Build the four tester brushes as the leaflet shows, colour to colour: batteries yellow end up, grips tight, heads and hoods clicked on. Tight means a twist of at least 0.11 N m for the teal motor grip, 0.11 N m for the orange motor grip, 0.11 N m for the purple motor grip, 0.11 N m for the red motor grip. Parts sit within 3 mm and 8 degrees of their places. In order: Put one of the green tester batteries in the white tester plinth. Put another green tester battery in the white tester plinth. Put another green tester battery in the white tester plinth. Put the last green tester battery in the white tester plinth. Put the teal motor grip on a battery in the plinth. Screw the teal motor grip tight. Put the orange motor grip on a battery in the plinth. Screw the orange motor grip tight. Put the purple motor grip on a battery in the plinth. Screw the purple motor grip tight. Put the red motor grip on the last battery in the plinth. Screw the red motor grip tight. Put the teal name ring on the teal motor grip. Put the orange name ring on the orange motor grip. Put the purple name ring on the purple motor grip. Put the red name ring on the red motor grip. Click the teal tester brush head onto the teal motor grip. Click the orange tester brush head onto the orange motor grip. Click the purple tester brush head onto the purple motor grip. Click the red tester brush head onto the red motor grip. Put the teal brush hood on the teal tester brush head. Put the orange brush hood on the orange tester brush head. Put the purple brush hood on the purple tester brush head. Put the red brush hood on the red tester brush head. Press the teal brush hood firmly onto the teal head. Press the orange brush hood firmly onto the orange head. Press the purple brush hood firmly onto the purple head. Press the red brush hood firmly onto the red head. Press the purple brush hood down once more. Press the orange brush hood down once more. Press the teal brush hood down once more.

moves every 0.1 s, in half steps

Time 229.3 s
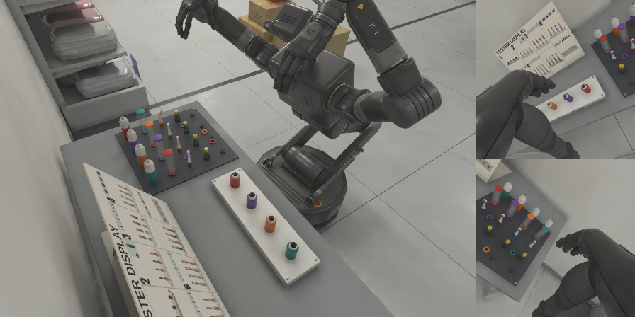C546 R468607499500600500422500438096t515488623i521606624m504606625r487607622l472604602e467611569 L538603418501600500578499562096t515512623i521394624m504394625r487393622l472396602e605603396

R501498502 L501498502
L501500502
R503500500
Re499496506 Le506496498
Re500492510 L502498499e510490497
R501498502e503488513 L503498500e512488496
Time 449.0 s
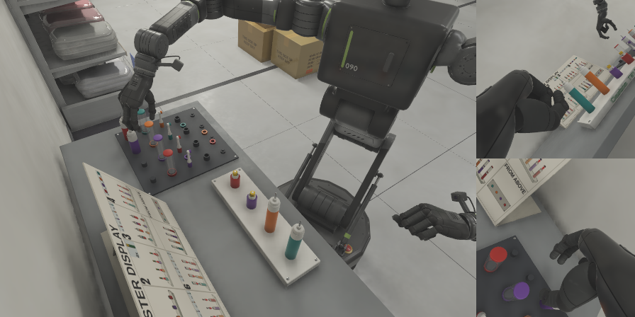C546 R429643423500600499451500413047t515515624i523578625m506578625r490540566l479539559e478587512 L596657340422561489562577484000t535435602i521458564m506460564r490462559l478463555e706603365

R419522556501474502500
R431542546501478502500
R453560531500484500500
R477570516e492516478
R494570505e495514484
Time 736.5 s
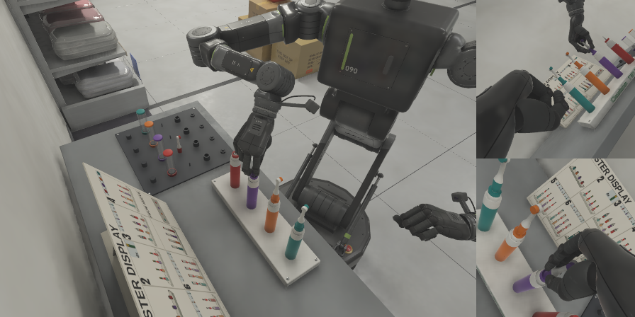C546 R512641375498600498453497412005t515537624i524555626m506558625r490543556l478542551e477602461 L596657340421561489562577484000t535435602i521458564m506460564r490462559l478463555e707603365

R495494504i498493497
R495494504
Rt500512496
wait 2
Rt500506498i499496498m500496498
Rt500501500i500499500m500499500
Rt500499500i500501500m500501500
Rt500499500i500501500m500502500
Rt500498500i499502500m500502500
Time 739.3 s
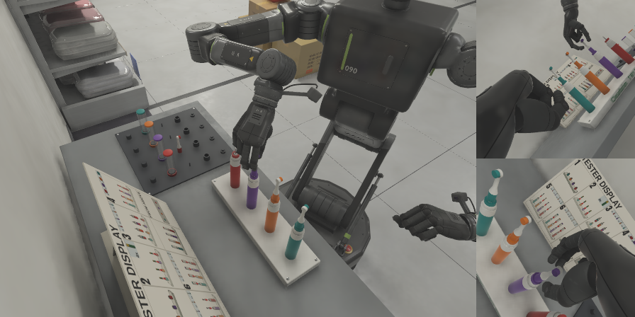C546 R512632375498600498452497412028t515526624i524568625m507568625r490540566l479539560e477599460 L596657340421561489562577484000t535435602i521458564m506460564r490462559l478463555e707603365

R498438504
R495430507e497458500
R481442524
R456468551
R439496571
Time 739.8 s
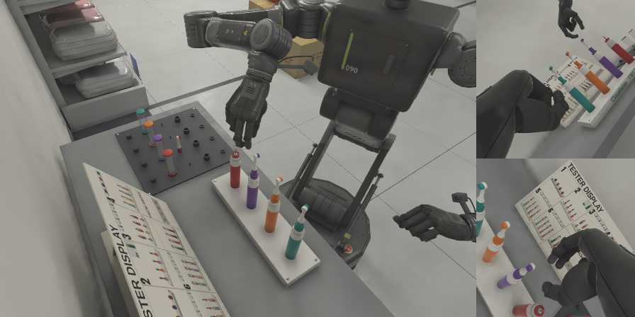C546 R506620382497600498452497412028t515526624i524568625m507568625r490540566l479539560e475592465 L596657340421561489562577485000t535435602i521458564m506460564r490462559l478463555e707603365

R431508577499496498500
R429516574502492499500
R429522571502490499500
R426528568502488499500
R426530568502488499500
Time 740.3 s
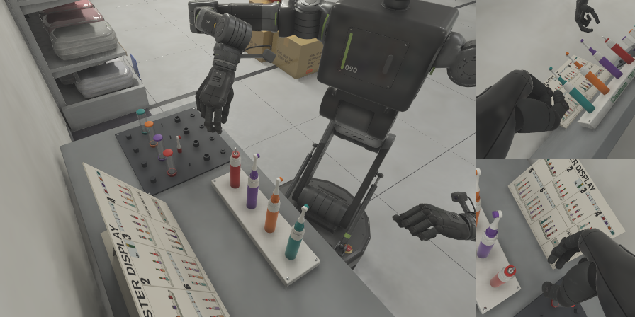C546 R487626400499600498460498408028t515526624i524568625m507568625r490540566l479539560e474594495 L596657340421561489562577484000t535435602i521458564m506460564r490462559l478463555e707603365

R422530566502488499500
R424530562502486499500
R424532562502488499500
R425534566502490499500
R428538569502494499500
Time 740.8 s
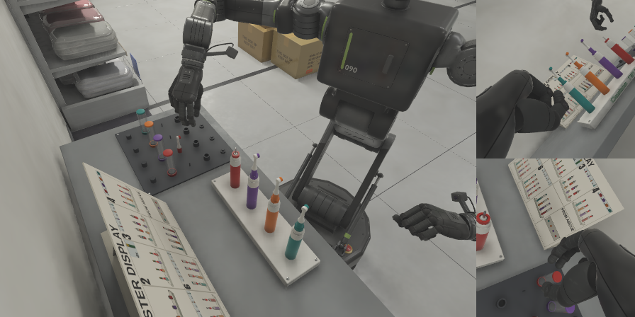C546 R468634417500600499469499405028t515526624i524568625m507568625r490540566l479539560e480592517 L596657340422561489562577484000t535435602i521458564m506460564r490462559l478463555e707603365

R432540571
R436544567
R442546562
R454552551
R468558534
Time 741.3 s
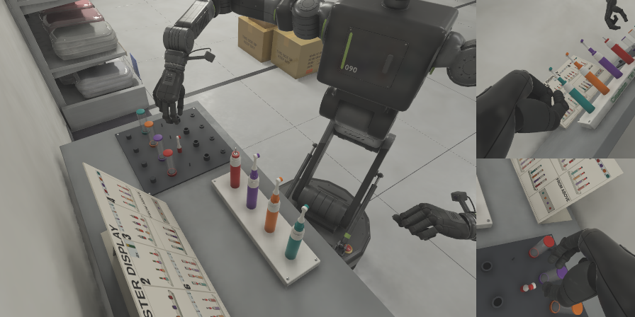C546 R453647433500600500470500405028t515526624i524568625m507568625r490540566l479539560e487589528 L596657341422561489562577484000t535435602i521458564m506460564r490462559l478463555e707603365

R482560520
R494558508
R500552503
R502542499
R500532497
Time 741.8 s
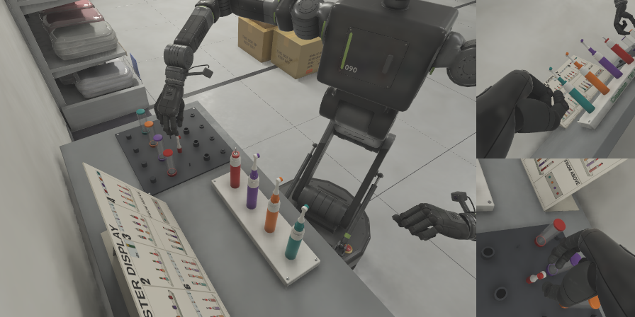C546 R452661435500600500470500405028t515526624i524568625m507568625r490540566l479539560e486590528 L596657341422561489562577484000t535435602i521458564m506460564r490462559l478463555e707603365

R500522497
R500512500
R500506500
hold
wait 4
R502498496
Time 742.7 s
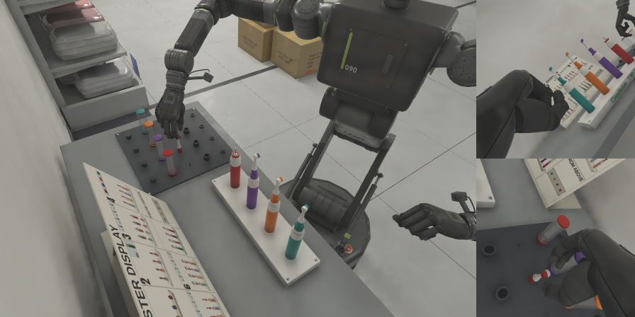C546 R452663435500600500470500405028t515526624i524568625m507568625r490540566l479539560e486591527 L596657340422561489562577484000t535435602i521458564m506460564r490462559l478463555e707603365

hold
hold
hold
R499506498
R499512498
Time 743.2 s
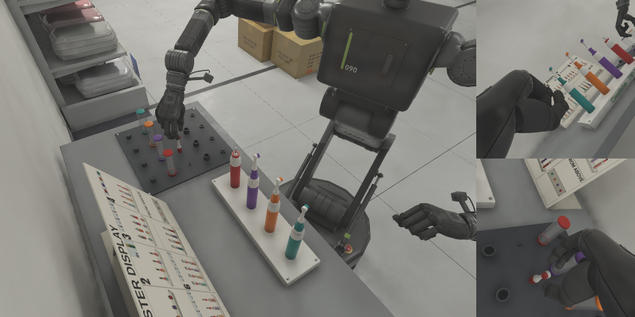C546 R452664434500600500470500405028t515526624i524568625m507568625r490540566l479539560e485591527 L596657341422561489562577484000t535435602i521458564m506460564r490462559l478463555e707603365

R498516501
R498518501
R497524500
R497530497
R497534497
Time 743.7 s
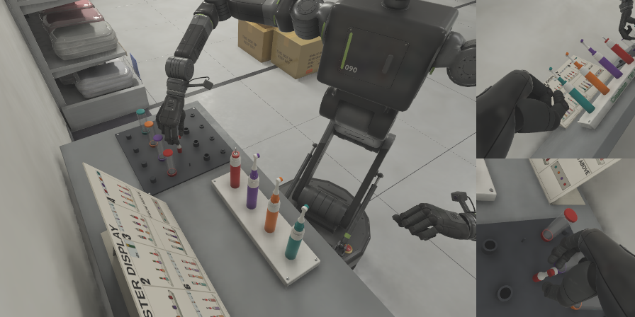C546 R451670434500600500470500405028t515526624i524568625m507568625r490540566l479539560e485593525 L596657341422561489562577484000t535435602i521458564m506460564r490462559l478463555e707603365

R499534498
R499532498
R500530497
R500524497
R500518500
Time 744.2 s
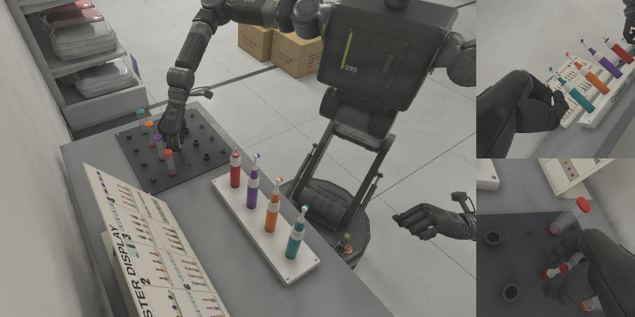C546 R451678434500600500470500405028t515526624i524568625m507568625r490540566l479539560e483596523 L596657340422561489562577484000t535435602i521458564m506460564r490462559l478463555e707603365

R500514500
R500510500
hold
hold
R500500500
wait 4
R502498499t500503500i500497500m500497500
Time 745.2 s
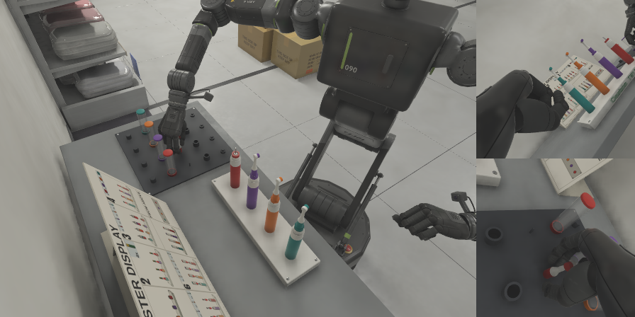C546 R451680434500600500470500405028t515526624i524568625m507568625r490540566l479539560e483597522 L596657340422561489562577484000t535435602i521458564m506460564r490462559l478463555e707603365

Rt500505500i500495500m500495500
Rt500505500i500495500m500495500
Rt500504500i500495500m500495500
Rt500504500i500495500m500495500
Rt500504500i500495500m500495500
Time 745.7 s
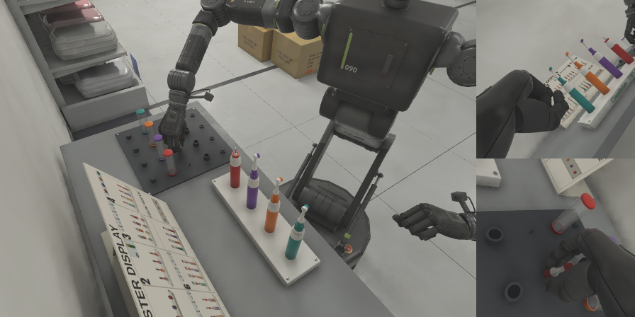C546 R451680434500600500470500405013t515533624i524560625m507560626r490540566l479539560e483597522 L596657340422561489562577484000t535435602i521458564m506460564r490462559l478463555e707603365

Rt500504500i500495500m500494500
Rt500504500i500494500m500497500
Rt500502499i499498499m499498499
Rt500508497i499497498m499496497r500500499l500500498
Rt501513495i498495497m499494496r500500497
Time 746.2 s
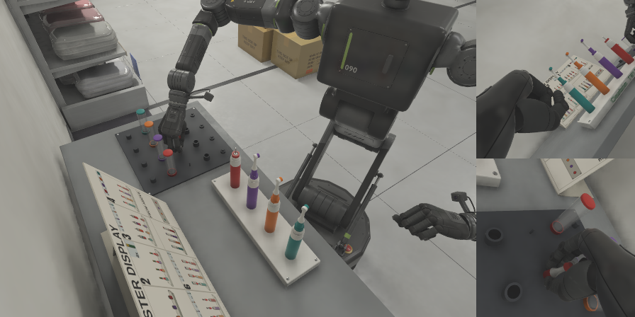C546 R451680434500600500470500405008t515535624i524558625m506557625r490540565l479539559e483596522 L596657340422561489562577484000t535435602i521458564m506460564r490462559l478463555e707603365

Rt501510497i499495498m500496498l500500497
Rm500496499r500500497
R499498498r500500497l501500498
R499494498t500509497r500500497l501501498
R499490498r500500497l500501498
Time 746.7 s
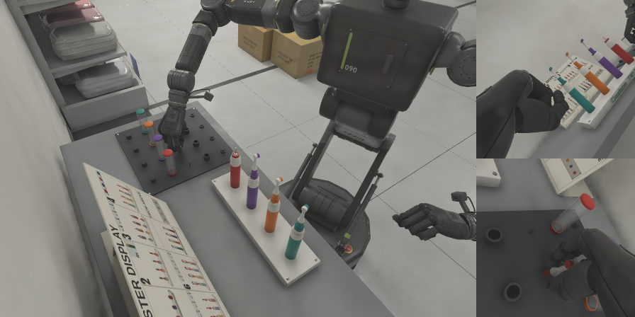C546 R451680434500600500470500405006t516536624i524558625m506557625r490540560l479540555e483596522 L596657340422561489562577484000t535435602i521458564m506460564r490462559l478463555e707603365

R500488500t499509497i499495498r500501497l500500498
R500486500i499494498m500495497l500500498
R502484499t499510497r500501498l500501498
R502482499r500501498l500501498
R499482498m500495498
